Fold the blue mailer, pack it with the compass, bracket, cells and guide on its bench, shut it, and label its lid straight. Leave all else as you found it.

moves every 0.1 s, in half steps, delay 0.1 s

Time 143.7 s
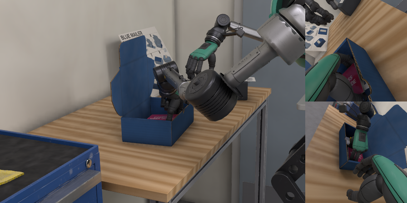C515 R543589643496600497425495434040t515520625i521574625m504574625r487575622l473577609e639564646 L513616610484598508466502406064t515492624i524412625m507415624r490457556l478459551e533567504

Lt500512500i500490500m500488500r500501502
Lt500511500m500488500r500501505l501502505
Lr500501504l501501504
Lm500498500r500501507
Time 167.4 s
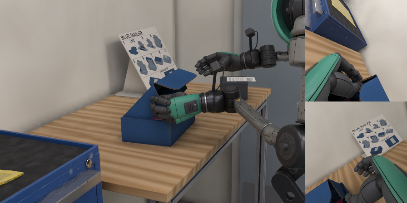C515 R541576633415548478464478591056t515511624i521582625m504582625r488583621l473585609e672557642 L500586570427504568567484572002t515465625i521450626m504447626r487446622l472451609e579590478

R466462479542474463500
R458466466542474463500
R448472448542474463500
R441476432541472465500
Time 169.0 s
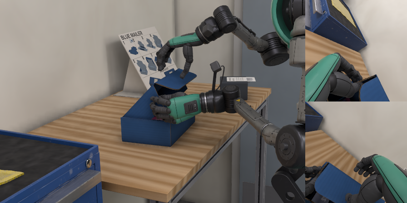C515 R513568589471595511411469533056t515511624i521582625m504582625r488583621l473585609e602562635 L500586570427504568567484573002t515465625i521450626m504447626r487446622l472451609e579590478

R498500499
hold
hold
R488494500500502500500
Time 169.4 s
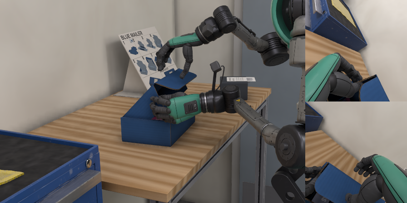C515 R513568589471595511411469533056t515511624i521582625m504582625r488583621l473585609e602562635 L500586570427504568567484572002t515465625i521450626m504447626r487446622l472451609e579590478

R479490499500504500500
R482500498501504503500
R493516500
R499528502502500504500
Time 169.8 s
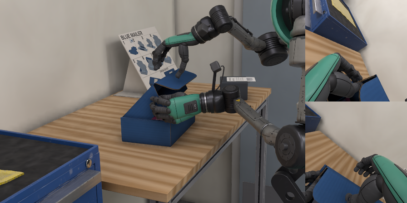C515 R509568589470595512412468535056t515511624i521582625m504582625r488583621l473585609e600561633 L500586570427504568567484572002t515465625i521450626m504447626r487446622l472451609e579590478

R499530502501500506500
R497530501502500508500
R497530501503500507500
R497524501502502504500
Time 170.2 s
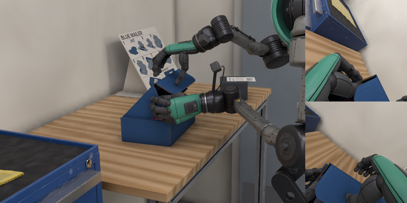C515 R509574589466593513413463534055t514512624i521582625m504582625r488583621l473585609e604564634 L500586570427504569567484572002t514465625i521450626m504447626r487446622l472451609e579590478

Rt501499501
hold
hold
R497514505502500501500t503499501 L501496503t502496499i500500499
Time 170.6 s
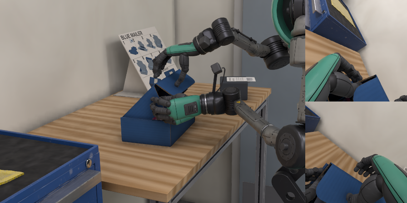C515 R509574589466593513414463534055t513512624i521582625m504582625r488583621l473585609e603565633 L500586570428503569568485572002t513465625i521450626m504447626r487446622l472451609e579590477

Rt503498501 L502496504t501500500i501500500m500501500r501500500
L504496505t500501500i500499500m500499500r500499500l500499500
Rt504498500 L505496508t501502500i500498501m500498500r500498500l500498500
L506496509t502503500i499497500m500497500r500497500l500497500
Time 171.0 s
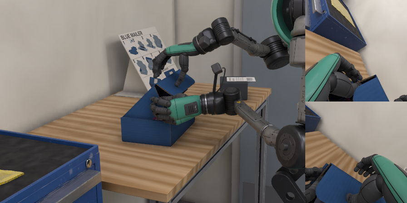C515 R509575589466593513413463534056t513511624i521582625m504582625r488583621l473585609e604564633 L500586570428503569568485572004t511466625i521448626m504446626r487445622l473450609e579590478

L510496506t502504500i500497500m500497500r500497500l500496500
R497510501t505500501 L520496491t504509500i500488501m500491500r500492500l500490500e525500494
Rt506502501 L529496476t505514499i500486500m500489499r500492499l499486500e538498481
L528494463t507514499m500491499r500491500l500490500e540496471
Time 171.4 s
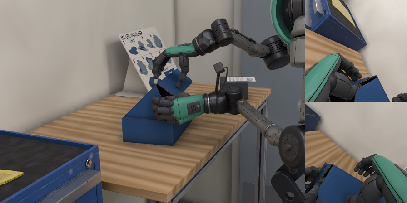C515 R509575590466593514413463534060t512507624i521582625m504582625r488583621l473585609e604564634 L504586569428503569568485572019t511472624i521438626m504437626r487438621l472440609e583590476

Rt507505501 L522492457t507512499i500495499l500490500e536492466
Rt508505500 L512492455t507509500e534490465
Rt505504500 L500488455497500501500t503503501e528488463
Rt502504500 L473458469489512507500t499495501
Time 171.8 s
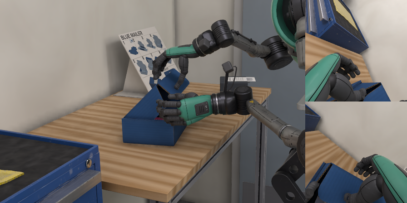C515 R509576589465593514414463534056t519511625i521582625m504582625r488583621l473585609e604565633 L507584561428504569568484572035t518483623i521433625m504433625r487432622l472431609e589588471

Rt500502500 L446420485477524514500t497491501
Rt499502500 L436398493469530519500e415474451
Rt498501500 L438394497467532522500e398460445
Rt498501500 L442392502463536524500e386440440
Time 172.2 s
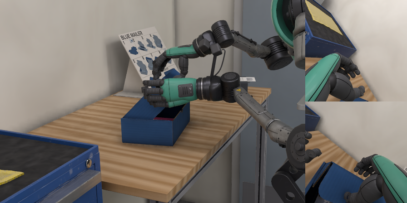C515 R509576589465593514414463534055t519512625i521582625m504582625r488583621l473585609e604565633 L497567557440510579580504560027t515475624i521433625m504433625r487432622l472430609e580584461

Rt498501500 L449392506461540525500t500499500e380416436
Rt497501499 L459398509460542527500e382394435
Rt497500499 L468410513459542528500e394374440
L475426517459542528500
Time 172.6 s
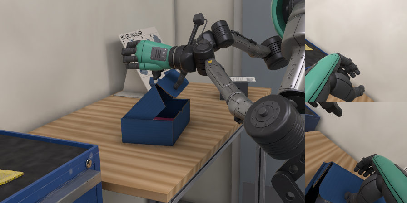C515 R509576589465593514414463534055t517513624i521582625m504582625r488583621l473585609e604565633 L488546559462525589590534529026t515474625i521433625m504433625r487432622l472430609e556568447

Rt498500500 L479442522458542526500
Rt498500500 L482464524458542526500
L486484526460542527500
L487508528460540527500
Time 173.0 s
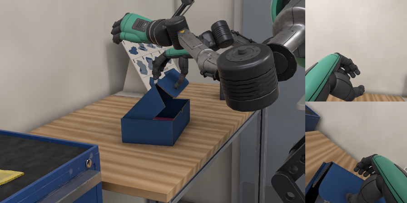C515 R509576589465593514414463534055t515512624i521582625m504582625r488583621l473585609e604565633 L485537564482548586584554488026t515474624i521433625m504433625r487432622l472430609e540542440

L486526529461538525500
L485548531465536523500
Rt499500501 L486566534466536521500
L484580533466534521500
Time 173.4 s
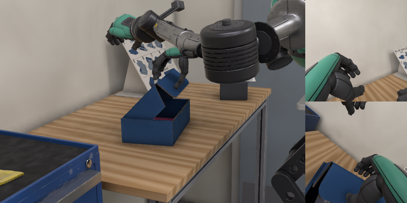C515 R509576589465593514414462534055t514512624i521582625m504582625r488583621l473585609e604565633 L482544570494568573565558452026t515474624i521433625m504433625r487432622l472430609e533531443

L480590532468530520500
Rt500499500 L479602529471528520500
L479608529472528518500
L477612528475526517500e477540559
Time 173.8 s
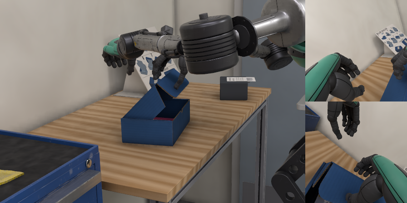C515 R509576589465593514414463534056t514512625i521582625m504582625r488583621l473585609e604565633 L478564575497582557544552427026t515474624i521433625m504433625r487432622l472430609e525529453

L475614525478524517500e482546562
L474614522479520515500
L474612522480518513500
L476608520483518513500
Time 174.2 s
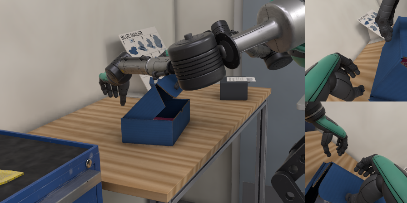C515 R509576589465593514414463534056t514511625i521582625m504582625r488583621l473585609e604565633 L472591581497591541524541412026t515474624i521433625m504433625r487432622l472430609e521542470

L480596516486516510500
Rt501500499 L489576510489510510500
L504542500494504506500
L514510492
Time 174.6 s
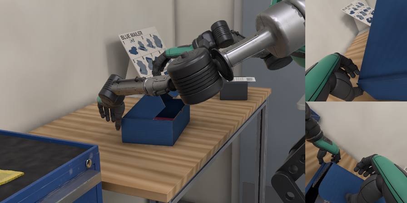C515 R509576589465593514414463534057t515511624i521582625m504582625r488583621l473585609e604565633 L469607583495594534514534407026t515473624i521433625m504433625r487432622l472430609e521550479

L519500488499500502500
R501502498 L521500492e498488480
R499512502t501502501 L515500495
R496522502 L506498499
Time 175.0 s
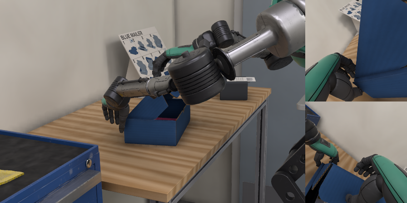C515 R509577589465593514414463534057t514510624i521582625m504582625r488583621l473585609e604565633 L473608581494594534514534407026t513474624i521433625m504433625r487432622l472430609e521548475

R496526502e506500502 Lt503500500
R497526501
R494524501501500503500
R494528501501500503500t501500500 L502500501t504500500
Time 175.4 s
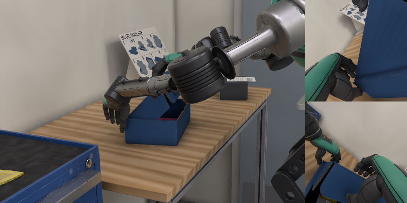C515 R508581590465593514414463534056t515512624i521582625m504582625r488583621l473585609e605565634 L473607581495594534514534407026t513474624i521433625m504433625r487432622l472430609e521548475

R493528503501500506500
R495524504501500506500t502501500
R498516503502500504500 Lt504500500
hold
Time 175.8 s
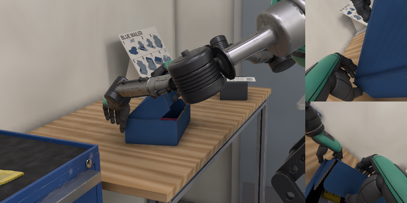C515 R507586590463592515415460534057t515510624i521582625m504583625r488583621l473585609e607567633 L473607581495594534514534407026t514474624i521433625m504433625r487432622l472430609e521548475

Rm500499500 Lt505500500
hold
R502506501500498500500 Lt505500501
R507512500501490503500t501502500
R513520501501484506500
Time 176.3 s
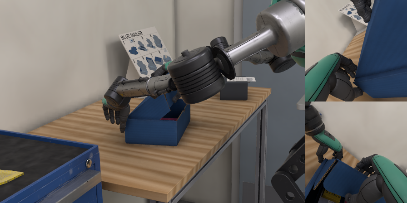C515 R507586590462591515415459533057t516510624i521582625m504583625r488583621l473585609e608567633 L473607581495594534514534407026t515474624i521433625m504433625r487432622l472430609e521548475

R516524501500482504500t500503500
R517524499499486502500
R517526496499492497500t498504500i501499500m501497501
R512524496498496492500t498505500i501497500m500499500r500495500l499496500
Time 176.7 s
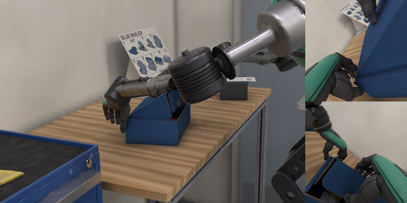C515 R510590590458590511413457523059t517510624i520584625m504584625r488583621l473585609e614567637 L473607581495594534514534407027t515475625i521433625m504433625r487432622l472430609e521548475

R509518496496498481500t499509500i500495500m500497500 Lt504499499
R507514497492500471500t501509500e475486503
R504510498489500465500r500499500 Lt504499499
R504510498488498462500t501506500r500499500
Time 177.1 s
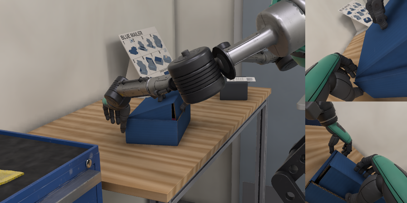C515 R513594589469595508408468523057t516512625i521583625m503585625r488579621l472581609e613566638 L473607581495594534514534407027t516474624i521433625m504433625r487432622l472430609e521548475

R501508498490498463500t499506499i500496500m501496500l500499500 Lt503499500
R500510500490500463500t499506499i500496500m501495500l500498500
R498510499491500466500t499504499l500497500
R498512499492500471500t500502500 Lt502498500
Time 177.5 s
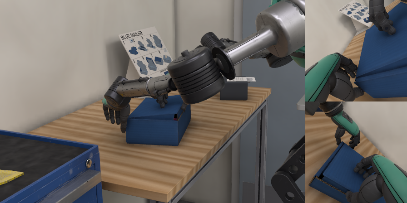C515 R514596589498600500403498524048t515517624i521579625m504582625r488578621l472579609e604563635 L473608581495594534514534407027t517474624i521433625m504433625r487432622l472430609e521548475

R499514502495500478500t500496500i500502500m499500500r500504500l500506500 Lt501498500
R499516502496500483500t500493500i501505500m500502500
Rt500494500i501505500 Lt500499500
R502510501i501506501
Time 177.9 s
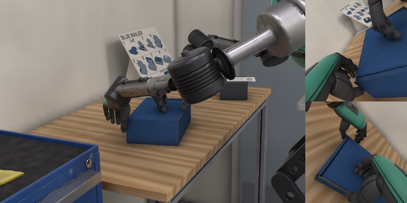C515 R514598588512599497404513524051t515514624i521579625m504581625r488582621l472584609e600562633 L473607581495594534514534407026t516474624i521433625m504433625r487432622l472430609e521548475

Ri501506501m500503501r500501500
Ri500506501
R500506500t500505500i500499500m500498500r500497500l500495500 L496496500t501499501
R502482501t500510500i500492500m500492500r500491500l500490500 L485476490t500499501
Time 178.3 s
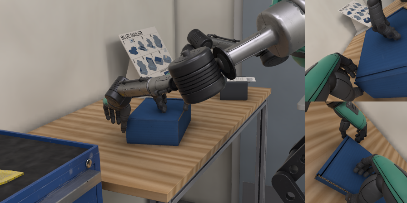C515 R514598588512599497404512524054t515512624i521579625m504582625r488583621l472584609e600562633 L473607581495594534514534407026t516474624i521433625m504433625r487432622l472430609e521548475

R501462513500498500500t500512500i500488500m500488500r500488500l500487500 L477456481
R501462550501496510500t500511500i500488500m500488500r500488500l500492500 L474448470498500499500t499500500
R506478591501496517500t500508500i500495500m500495500r500495500l500494500e560484554 L479452458494498498500
R511488613502494523500t500502500i500497500m500495500r500495500l500496500e582484561 L487458430487496499500t499501499
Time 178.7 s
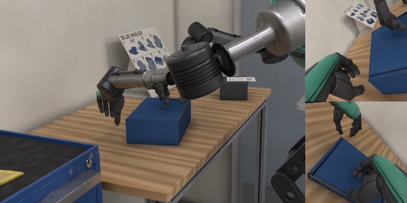C515 R514592595508600497403509522028t515525624i521567625m504569625r488569621l472571609e602560636 L469599576495594533514533407026t515473625i521433625m504433625r487432622l472430609e521545472

R514490617503494525500t500502500e591482555 L494468404481496497500
R517494615502492527500t500506499i500495499r500498500e595482548 L497474389479494496500
R518492613502492527500t500501500i500499500e597478542 L496474386477494495500
R521494613501492529500t500505499i500497500m500498500e596472535 L498476387477494495500
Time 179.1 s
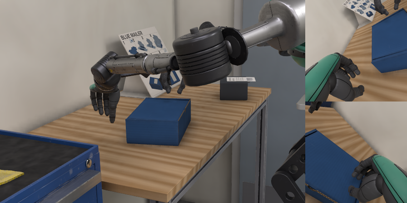C515 R516590623488599499402488516019t515530624i521563625m504565625r488566621l472568609e625555651 L468592552496598518519518404026t515474624i521433625m504433625r487432622l472430609e524534456

R526492613502492530500t500498500i500502500m499500500 L497472389477494495500
R532494615501492532500i500502500m500501500 L497474389477494495500
R536494612500492533500t500497501m500501500 L497476399479496496500
R541492608502492534500 L499486438486498496500
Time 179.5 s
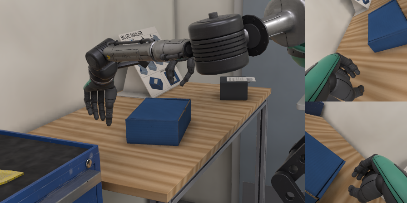C515 R520589645468595498406469510021t515529624i521565625m504566625r488566621l472568609e640549655 L468587531498600504524505403027t515474624i521433625m504433625r487432622l472430609e529529447

R542492595502490534500e560434514
R533496568502492527500e536438513 L498500499
R521494549501498517500e520468506
R515498528501498510500e519512493
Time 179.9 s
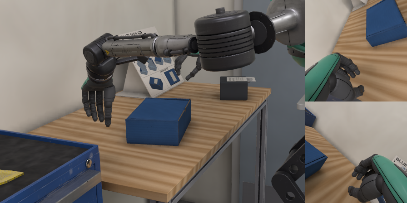C515 R528587663448585497415448505023t515528624i521565625m504566625r488566621l472568609e654536659 L468586526500600500524500403027t515474624i521433625m504433625r487432622l472430609e531527445

R516498524501498510500e523540482
R518500523500498512500e524548477 L501500498
R519496526500496512500e519546477
R518496528501496513500
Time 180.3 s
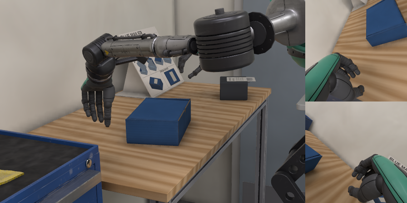C515 R530586668443582496418443504023t515528624i521565625m504566625r488566621l472568609e657543656 L468586526500600500524500403027t515474624i521433625m504433625r487432622l472430609e531527445

R525496532502496515500
R542496546502494523500
R557494555502492530500
R574494559503490537500e503580436
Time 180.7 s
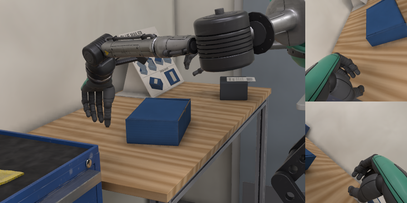C515 R537585676432573494427432500023t515528624i521565625m504566625r488566621l472568609e662556648 L468586526500600500524500403027t515474624i521433625m504433625r487432622l472430609e531527445

R589492558503488544500e489572439
R573494541504490535500
R534500517503496518500
hold
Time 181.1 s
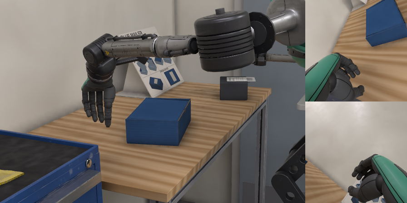C515 R552583687416553490447415494023t515528624i521565625m504566625r488566621l472568609e661570636 L468586526500600500524500403027t515474624i521433625m504433625r487432622l472430609e531527445

hold
hold
hold
R500498500
L502498501
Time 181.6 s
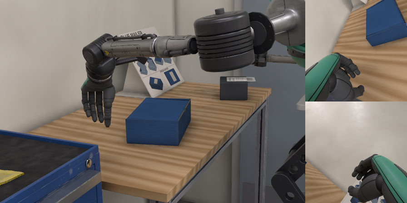C515 R552583687416553490448415494023t515528624i521565625m504566625r488566621l472568609e661571635 L468586526500600500524500403027t515474624i521433625m504433625r487432622l472430609e531527445

hold
hold
hold
B497498495
B491493480
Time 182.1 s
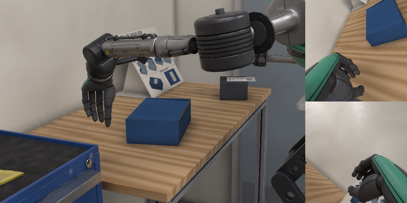C515 R552583687416553490448415494023t515528624i521565625m504566625r488566621l472568609e661571635 L468585526500600500524500403027t515474624i521433625m504433625r487432622l472430609e531527445

B483487462
B476483449
B472480442
B473480441
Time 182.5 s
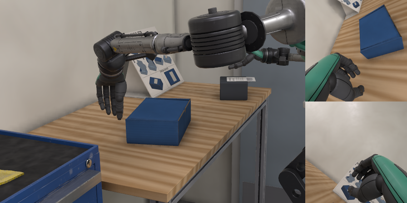C515 R586583696415553502447415502023t515528624i521565625m504566625r488566621l472568609e686571629 L480585549500600500510500401027t515474624i521433625m504433625r487432622l472430609e530527459

B476483448
B483488462
B491494481
hold
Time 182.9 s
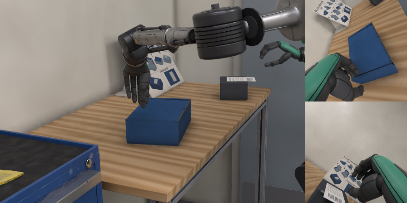C515 R614583699416552512448415508023t515528624i521565625m504566625r488566621l472568609e705571622 L492585565500600500499500400027t515474624i521433625m504433625r487432622l472430609e531527470

hold
hold
hold
hold
